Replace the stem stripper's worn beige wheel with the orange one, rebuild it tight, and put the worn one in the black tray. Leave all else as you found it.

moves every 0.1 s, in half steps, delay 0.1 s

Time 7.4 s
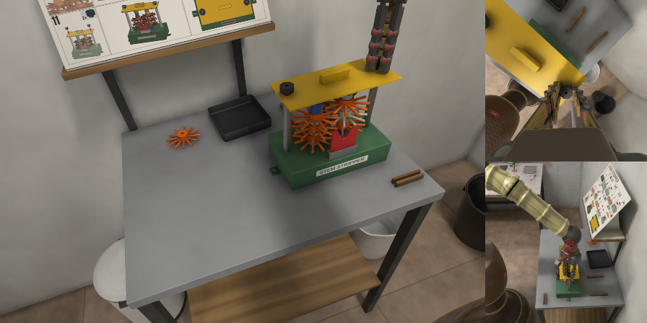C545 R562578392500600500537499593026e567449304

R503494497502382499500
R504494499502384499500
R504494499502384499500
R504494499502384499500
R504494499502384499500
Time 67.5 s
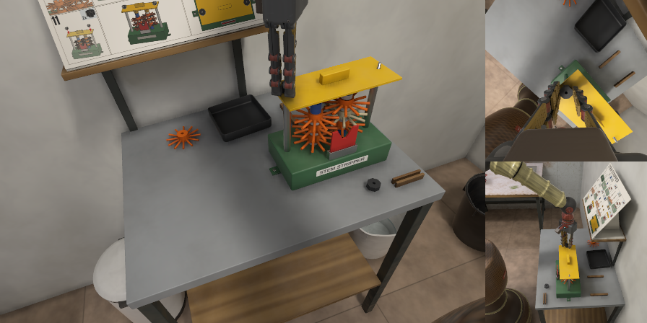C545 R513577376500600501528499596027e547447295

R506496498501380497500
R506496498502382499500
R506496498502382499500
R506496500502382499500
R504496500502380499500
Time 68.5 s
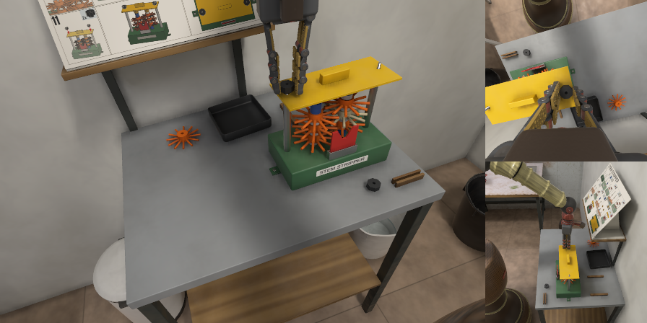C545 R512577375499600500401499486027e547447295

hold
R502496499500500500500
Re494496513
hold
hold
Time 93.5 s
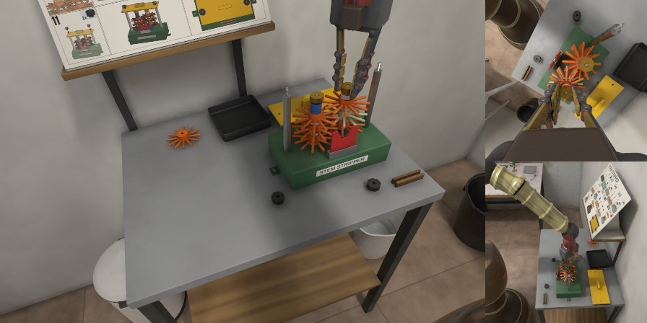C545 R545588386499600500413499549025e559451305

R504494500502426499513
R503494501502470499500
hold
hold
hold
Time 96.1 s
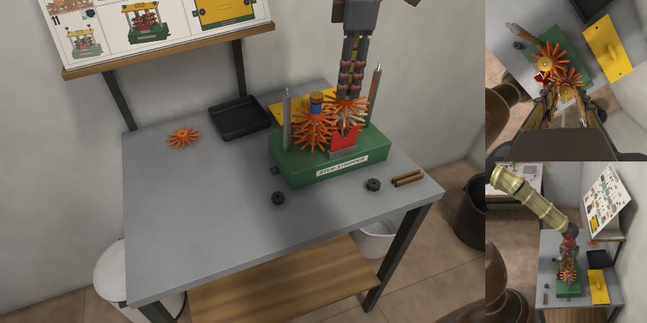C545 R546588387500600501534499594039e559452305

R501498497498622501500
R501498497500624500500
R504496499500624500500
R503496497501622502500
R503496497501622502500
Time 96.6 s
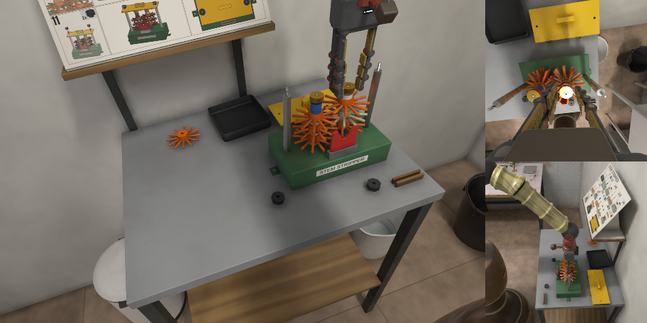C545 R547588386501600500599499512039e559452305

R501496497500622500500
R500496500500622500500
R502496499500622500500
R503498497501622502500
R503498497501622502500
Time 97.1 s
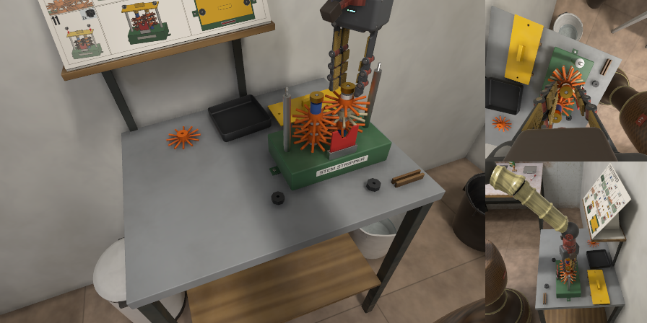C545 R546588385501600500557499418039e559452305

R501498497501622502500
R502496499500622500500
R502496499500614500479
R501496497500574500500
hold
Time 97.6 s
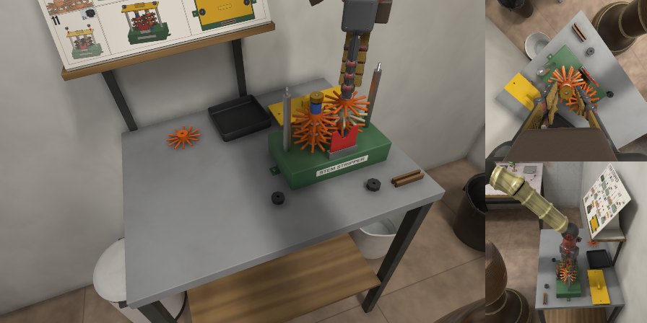C545 R546588385500600500455500411039e559452305

R501496497500504500500
hold
hold
hold
hold
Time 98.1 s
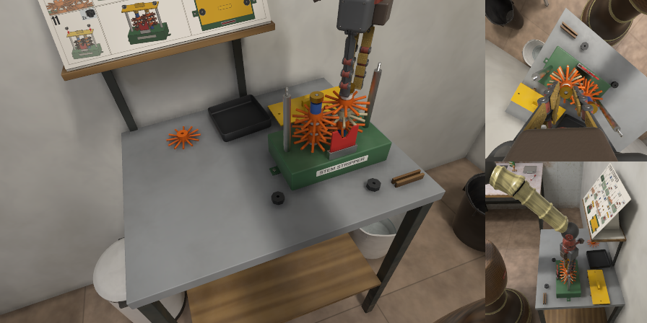C545 R545588385500600500444500417028e559452305

hold
hold
R502496499500492500500
R504496499500452500500
R504496499502408499500
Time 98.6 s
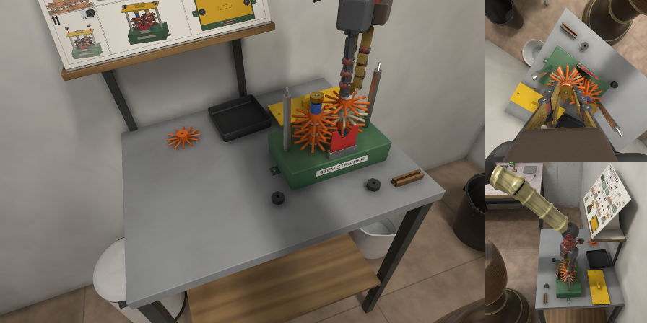C545 R545588385500600499446499416026e559452305

R504496499503384501500
R502496499500378500500
R502496499500378500500
R502496499500376500500
R502496499500376500500
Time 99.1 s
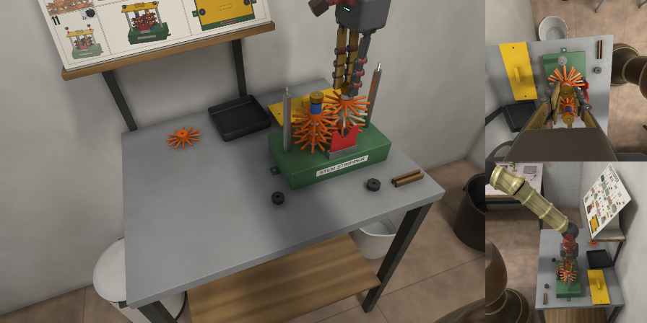C545 R546588385500600499537499407026e559452305

R502496499500378500500
R502496499500378500500
R502496499500378500500
R501496497500378500500
R501496497500378500500
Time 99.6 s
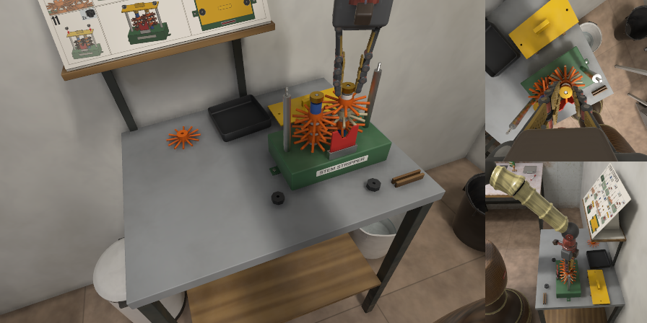C545 R547588386501600500600499490026e559452305

R501496497500378500500
R501496497500378500500
R501496497500376500500
R501496497500376500500
R502496495500378500500
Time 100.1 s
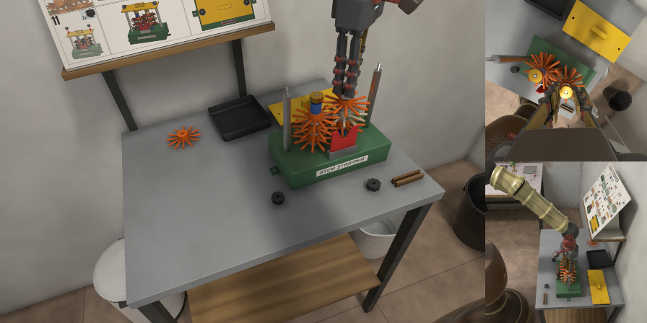C545 R547587387500600500554499584026e559452305

R502496495500378500500
R502496495500378500500
R503496497500378500500
R503496497502378499500
R503496497502378499500
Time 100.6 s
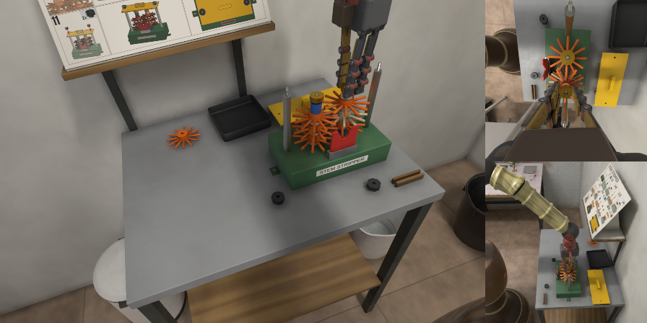C545 R546587387500600501451499587026e559452304

R503496497500376500500
R503496497500384500515
R503496497500426500512
hold
R503496497500496500500
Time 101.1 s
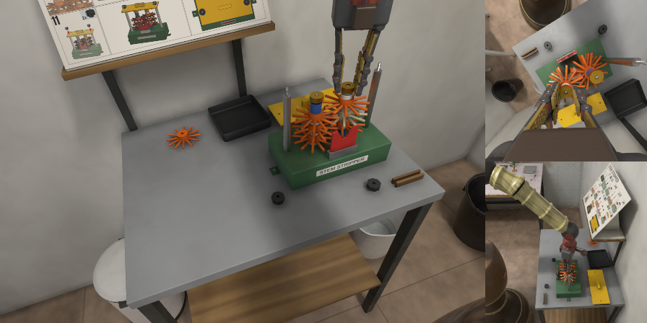C545 R545587386499600500400499509026e559452304

hold
hold
hold
hold
hold
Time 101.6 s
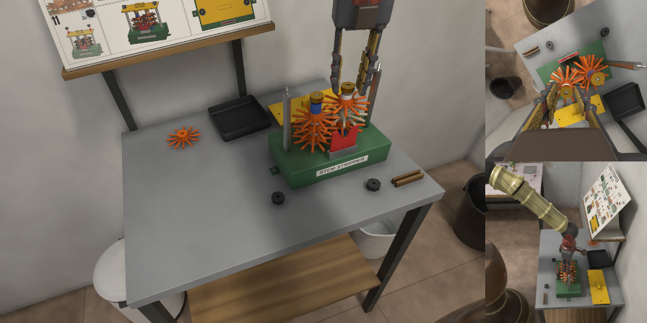C545 R545587386499600500400499507038e559452304

hold
R502496499500548500500
R502496499500596500500
R502496499500620500500
R502498499500622500500
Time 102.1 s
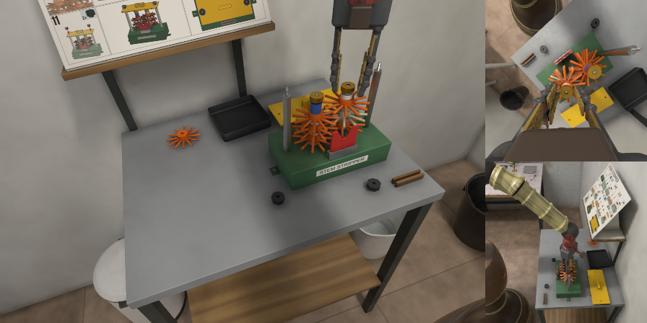C545 R545587386499600500408499539038e559452304

R502498499500622500500
R501498497500622500500
R501496497500622500500
R501496497500624500500
R502496499500624500500
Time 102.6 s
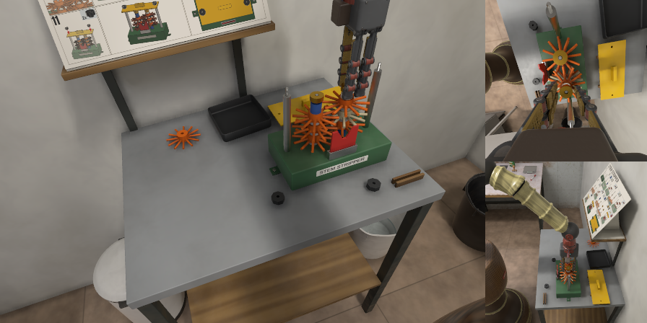C545 R546587387500600501491499600038e559452304

R502496499500622500500
R502498499500622500500
R501498497500622500500
R501498497500622500500
R501496497501622502500
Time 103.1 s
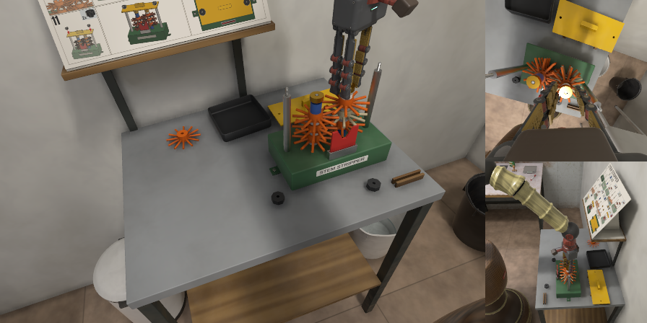C545 R547587386501600500585499553038e559452305

R501496497501622502500
R501496497500622500500
R501496497500622500500
R502496499500622500500
R502496499500622500500
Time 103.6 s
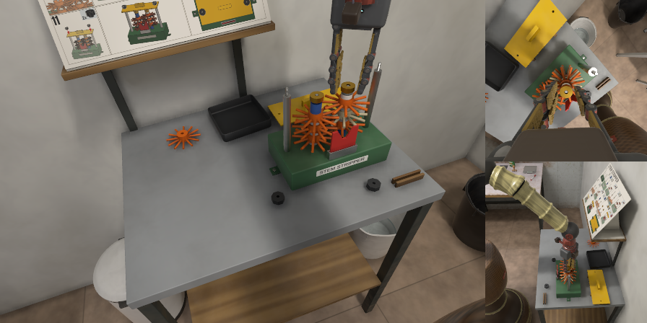C545 R546587385501600500586499450038e559452304

R501496497500622500500
R501498497501622502500
R503498497501622502500
R503496497500622500500
R501496497500614500479
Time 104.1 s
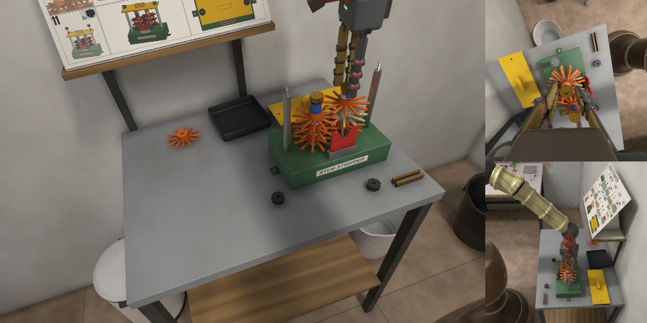C545 R546587385500600500495500400038e559452304

R499496498500574500500
R501498497500530500500
hold
hold
R502496499
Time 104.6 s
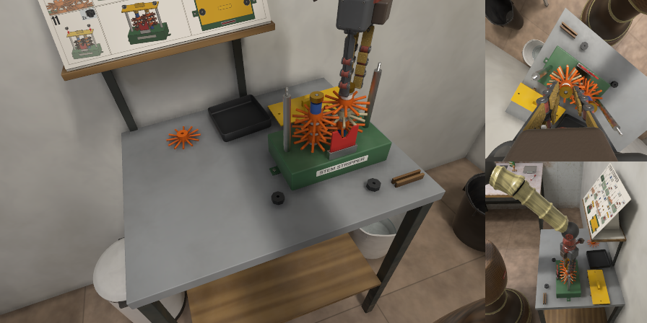C545 R545587385500600500444499417027e559452304

hold
hold
hold
hold
R502496499501492502500
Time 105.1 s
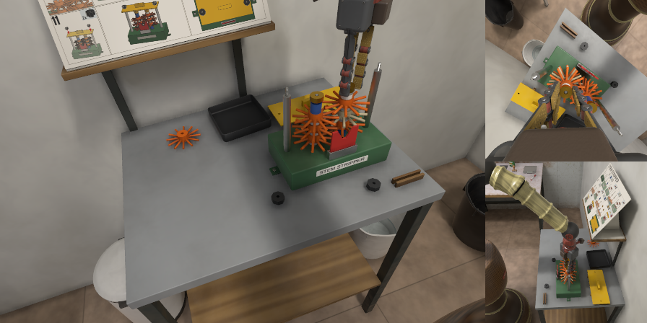C545 R545587385500600499444499417026e559452304

R502496499501452502500
R502496499500408500500
R500496500500382500500
R500496500500378500500
R500496500500378500500
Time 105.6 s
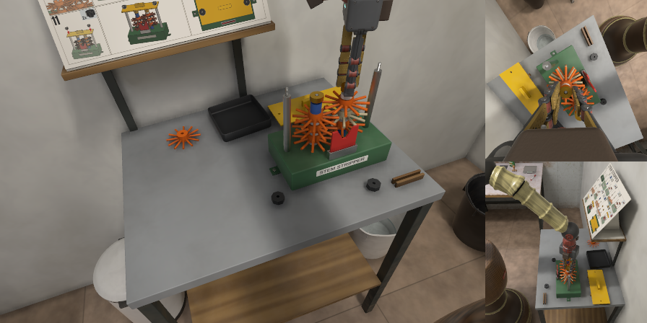C545 R546587385500600499495499400026e559452304

R502496499500378500500
R500496500500378500500
R500496500500378500500
R500496500500378500500
R499496498500376500500
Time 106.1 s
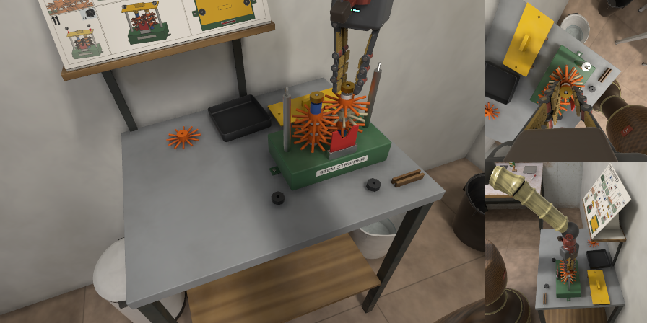C545 R547587385501600499586499449026e559452304

R501496497500376500500
R501496497500378500500
R501496497500378500500
R501496497500378500500
R501496497500378500500
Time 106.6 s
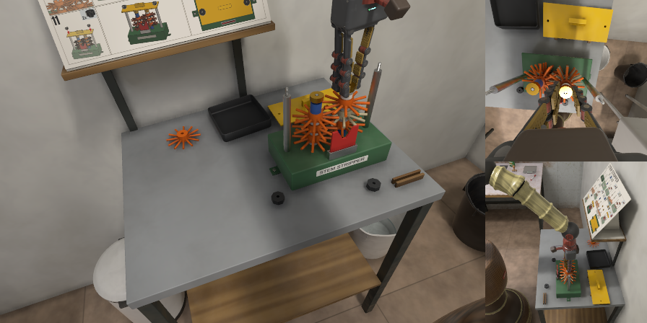C545 R547587386501600500585499553026e559452304

R503496497500378500500
R503496497500378500500
R503496497500378500500
R503496497500376500500
R503496497500376500500
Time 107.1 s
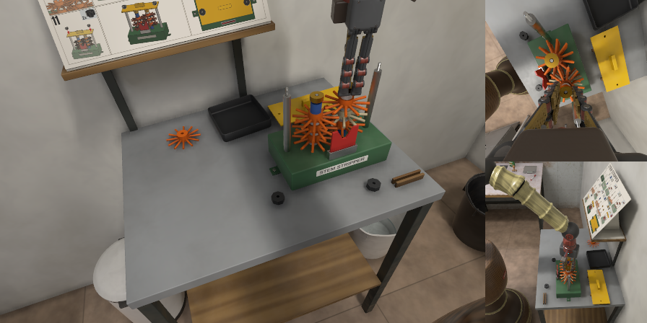C545 R546587387500600501493499600026e559452304

R503496497500378500500
R503496497500378500500
R504496499500378500500
R504496499502386499515
R504496499502426499512
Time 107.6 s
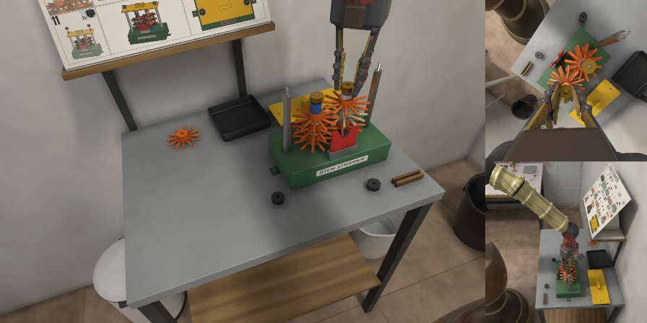C545 R545587386499600500408499539026e559452304

R504496499500470500500
hold
hold
hold
hold
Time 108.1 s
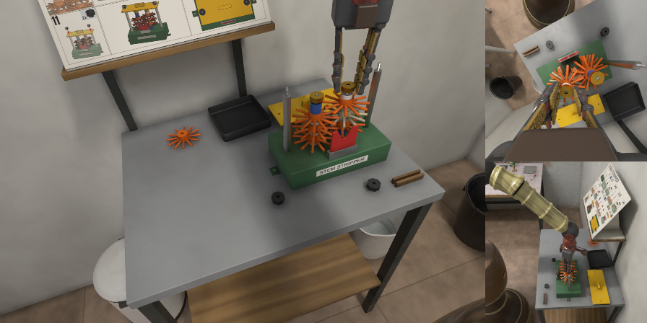C545 R545587386499600500400499507033e560452304

hold
hold
hold
R502496499500548500500
R502496499500596500500
R501496497500620500500
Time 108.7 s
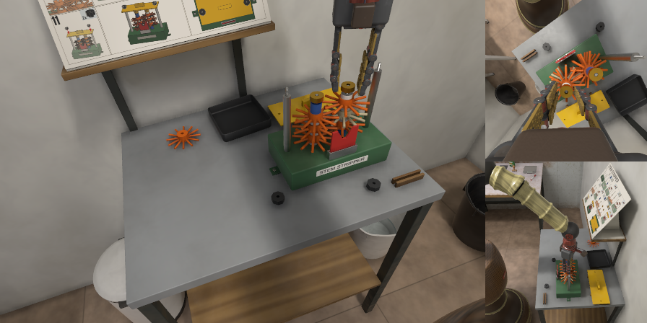C545 R545587386500600500404499529038e560452304

R499498498500622500500
R499498498500622500500
R501498497500622500500
R501498497500622500500
R502496499500622500500
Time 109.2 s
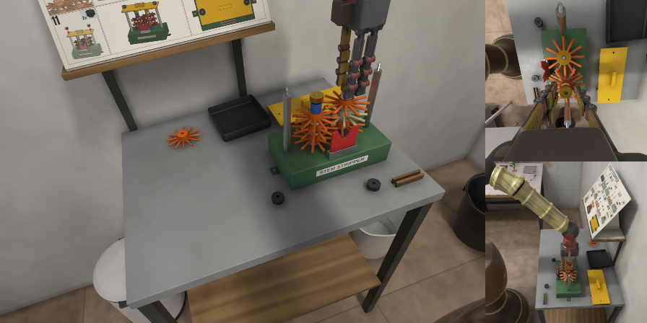C545 R546587387500600501481500598038e559452304

R502496499500622500500
R504496499500624500500
R503498497500624500500
R501498497500622500500
R501496497500622500500
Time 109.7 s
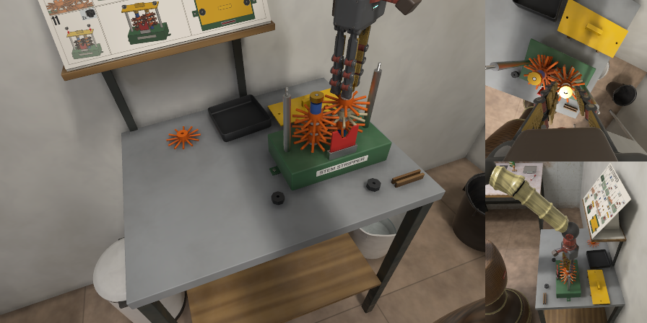C545 R547587386501600500578499562038e559452304

R502496499500622500500
R504496499501622502500
R503498497501622502500
R503496497500622500500
R501496497500622500500
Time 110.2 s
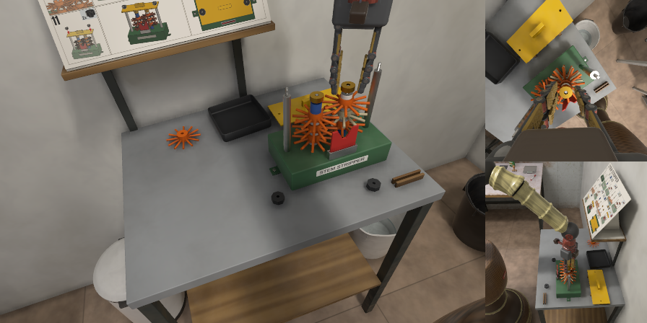C545 R547587385500600500591500459038e560452304

R502496499500622500500
R502498499500622500500
R502498499500622500500
R501498497500622500500
R501496497501622502500
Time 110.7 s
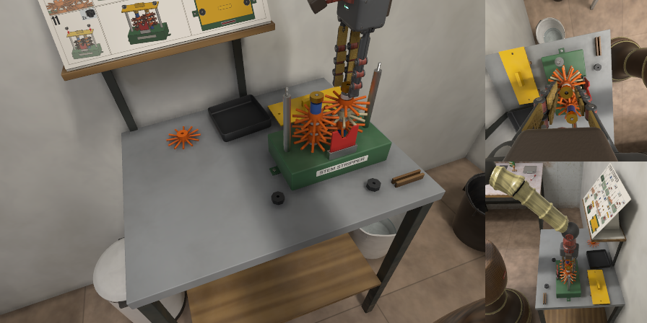C545 R546587385500600499506499400038e559452304

R501496497501614502479
R501496497500574500500
R501496497500530500500
hold
hold
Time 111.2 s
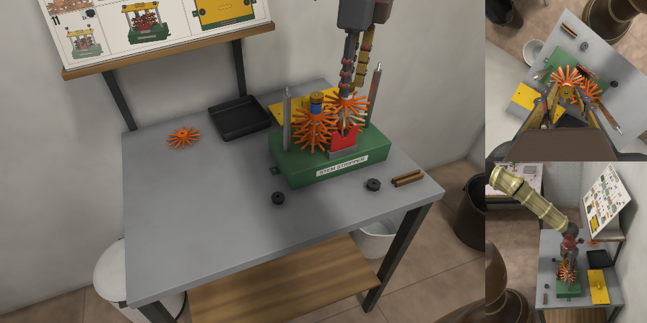C545 R545587385499600500444499417035e560452304

Re495496521
hold
hold
hold
hold
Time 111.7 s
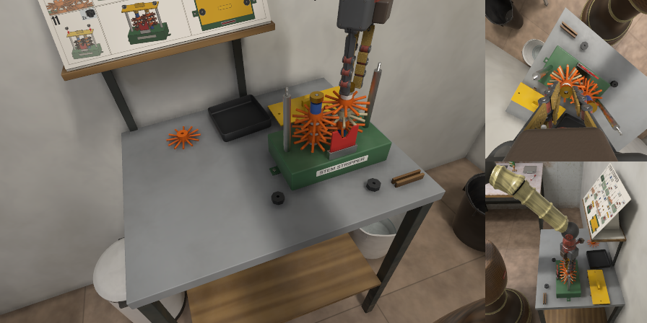C545 R545587385499600500444499417026e560451305

R502498499500492500500
R502498499500452500500
R502496499502406499500
R502498499502382499500
R502498499500378500500
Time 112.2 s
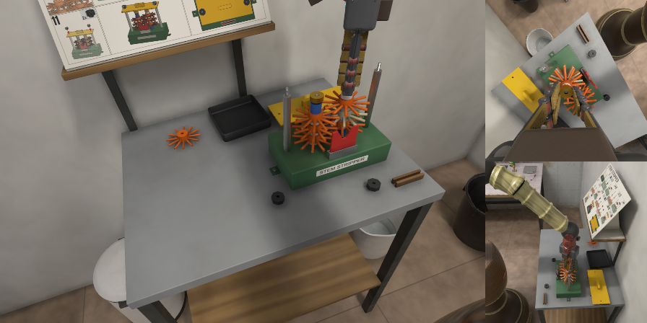C545 R546587385499600500484500401026e559451305

R502498499500378500500
R501496497502378499500
R502496499502378499500
R502496499500378500500
R502498499500378500500
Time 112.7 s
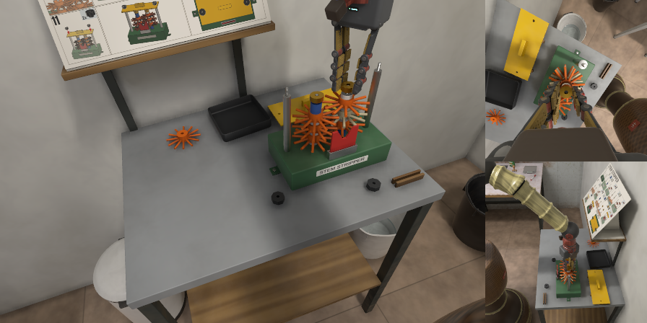C545 R546587385500600500580500440026e559451305

R502498499500378500500
R501498497500378500500
R503498497502378499500
R504496499500376500500
R504496499500376500500
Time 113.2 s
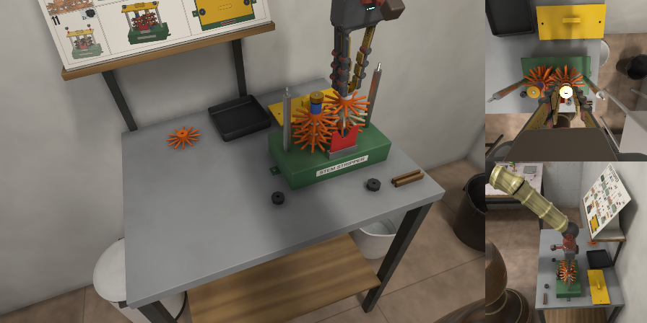C545 R547587386500600500590499543026e559451305

R502496499502378499500
R502496499502378499500
R502496499500378500500
R504498499502378499500
R502496499502378499500
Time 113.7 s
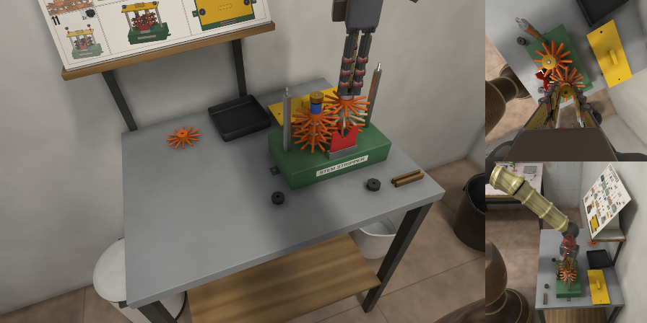C545 R546587387500600500503500600026e559451305

R502496499500376500500
R502496499502376499500
R503496501502378499500
R502496499500378500500
R502496499500386500515
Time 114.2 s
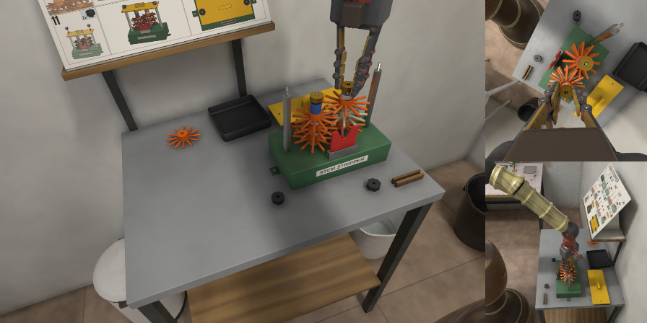C545 R545587386500600500413500549026e559451305

R502496499502426499512
R502496499503470501500
Re499500515
hold
hold
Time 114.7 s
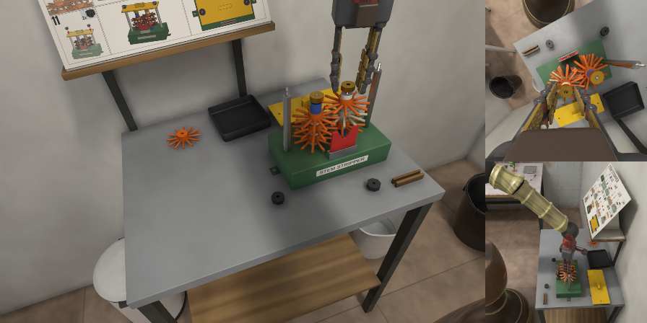C545 R545587386499600501400499507038e560451304

hold
hold
R501496497500548500500
R501498497500598500500
R501498497498622501500
R501498497498622501500
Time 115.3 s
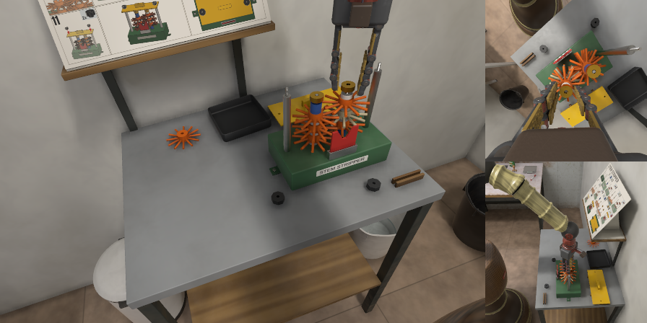C545 R545587386499600501408499539038e559451304

R502496499500622500500
R502496499500622500500
R501496497500622500500
R501498497500622500500
R501498497500622500500
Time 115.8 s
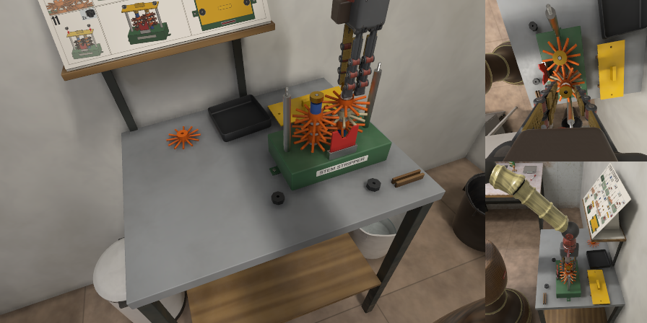C545 R546587387500600501492499600038e559451305

R502496499500622500500
R502496499500622500500
R502496499500622500500
R501498497500622500500
R501496497501622502500
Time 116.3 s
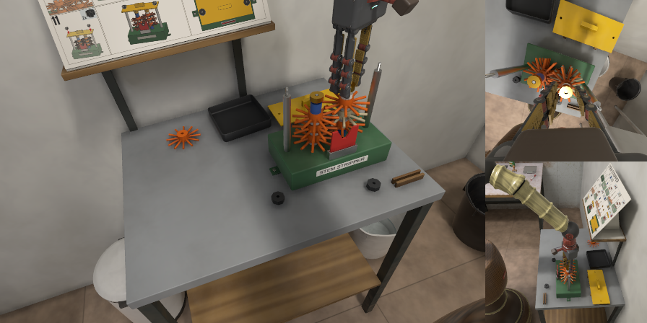C545 R547587386501600500584499554038e559451305

R501496497501622502500
R503496497500622500500
R501498497500622500500
R501498497500622500500
R502496499501622502500
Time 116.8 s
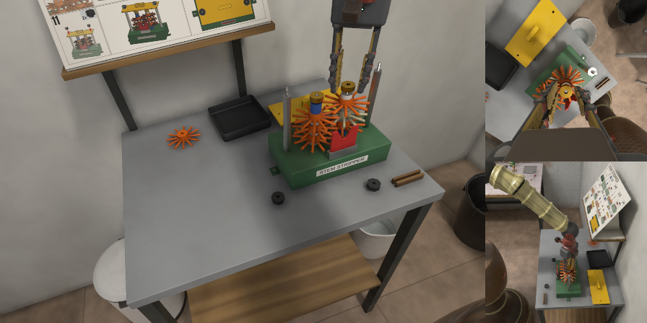C545 R546587385501600500587499450038e559451305

R502496499501622502500
R502496499500624500500
R501496497500622500500
R501496497500622500500
R501498497501614502479
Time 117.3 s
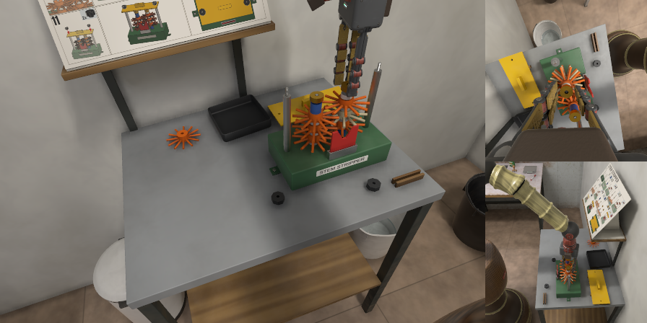C545 R546587385500600500495500400038e559451305

R502498499501574502500
R504498499500530500500
hold
R501496497
hold
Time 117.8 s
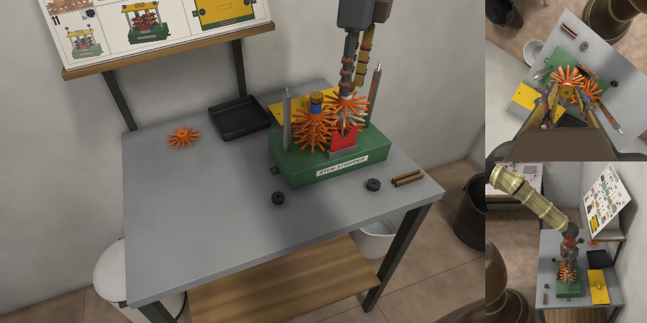C545 R545587385500600500444500417032e559451305

hold
hold
hold
hold
R503496501500492500500
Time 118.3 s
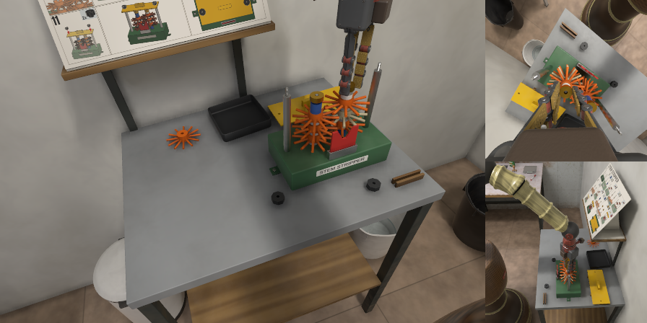C545 R545587385500600499444499417026e559451305

R502494499500450500500
R502494499503406501500
R502494499503380501500
R503494501500376500500
R503494501500376500500
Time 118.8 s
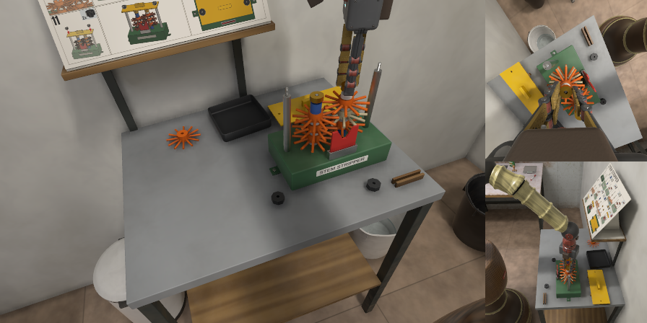C545 R546587385500600499496499400026e559451304

R501492502502376499500
R500492500502376499500
R500492500500376500500
R500492500500376500500
R500492500501376502500
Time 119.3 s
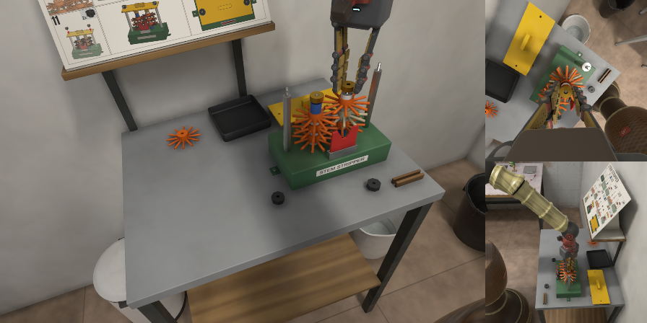C545 R547587385501600499587499451026e559451304

R500490500500376500500
R499490498500374500500
R499490498500374500500
R499490498500376500500
R501490497500376500500
